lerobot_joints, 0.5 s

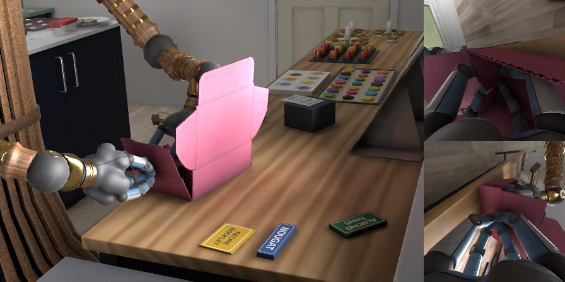R joints 83 62 -121 96 138 -43 -57, 569 -221 867, 23 90 -37, 75 7 65, 0, tips 0 -8 179, 11 0 179, 1 8 180, -10 1 180. L joints 28 35 -76 87 70 -71 -14, 586 -151 833, -15 -66 -74, -57 67 -48, 38, tips 0 32 177, 27 0 178, 2 -26 178, -34 -3 179. Torso joints 417. Base. Camera 1238 -1339 1411, -38 86 -34, 92 39 -5
{"right_j1.pos": 83.2, "right_j2.pos": 61.6, "right_j3.pos": -121.3, "right_j4.pos": 96.0, "right_j5.pos": 138.1, "right_j6.pos": -43.0, "right_j7.pos": -57.0, "right_grip.pos": 0, "right_thumb_x.pos": 0.0, "right_thumb_y.pos": -7.6, "right_thumb_z.pos": 179.4, "right_index_x.pos": 10.6, "right_index_y.pos": -0.1, "right_index_z.pos": 179.0, "right_middle_x.pos": 0.8, "right_middle_y.pos": 8.4, "right_middle_z.pos": 180.1, "right_ring_x.pos": -9.5, "right_ring_y.pos": 0.9, "right_ring_z.pos": 180.5, "left_j1.pos": 28.0, "left_j2.pos": 35.4, "left_j3.pos": -75.8, "left_j4.pos": 87.0, "left_j5.pos": 69.7, "left_j6.pos": -71.5, "left_j7.pos": -13.8, "left_grip.pos": 19, "left_thumb_x.pos": 0.0, "left_thumb_y.pos": 31.5, "left_thumb_z.pos": 176.7, "left_index_x.pos": 27.3, "left_index_y.pos": 0.3, "left_index_z.pos": 178.5, "left_middle_x.pos": 1.8, "left_middle_y.pos": -25.7, "left_middle_z.pos": 177.8, "left_ring_x.pos": -33.6, "left_ring_y.pos": -3.5, "left_ring_z.pos": 178.5, "t1.pos": 417.5, "forward.pos": 0.0, "left.pos": 0.0, "turn_left.pos": 0.0}

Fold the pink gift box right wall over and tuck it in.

{"right_j1.pos": 82.9, "right_j2.pos": 61.5, "right_j3.pos": -121.2, "right_j4.pos": 96.0, "right_j5.pos": 138.0, "right_j6.pos": -42.6, "right_j7.pos": -56.7, "right_grip.pos": 0, "right_thumb_x.pos": 0.0, "right_thumb_y.pos": 25.3, "right_thumb_z.pos": 154.3, "right_index_x.pos": -32.9, "right_index_y.pos": -0.1, "right_index_z.pos": 141.1, "right_middle_x.pos": -0.5, "right_middle_y.pos": -37.8, "right_middle_z.pos": 139.0, "right_ring_x.pos": 37.2, "right_ring_y.pos": 0.4, "right_ring_z.pos": 139.2, "left_j1.pos": 28.2, "left_j2.pos": 34.7, "left_j3.pos": -75.5, "left_j4.pos": 85.7, "left_j5.pos": 71.4, "left_j6.pos": -71.1, "left_j7.pos": -16.4, "left_grip.pos": 21, "left_thumb_x.pos": 0.0, "left_thumb_y.pos": 36.3, "left_thumb_z.pos": 179.2, "left_index_x.pos": 14.3, "left_index_y.pos": 8.9, "left_index_z.pos": 173.2, "left_middle_x.pos": 0.3, "left_middle_y.pos": -24.4, "left_middle_z.pos": 177.3, "left_ring_x.pos": -37.0, "left_ring_y.pos": 0.2, "left_ring_z.pos": 179.7, "t1.pos": 416.9, "forward.pos": 0.0, "left.pos": 0.1, "turn_left.pos": 0.0}
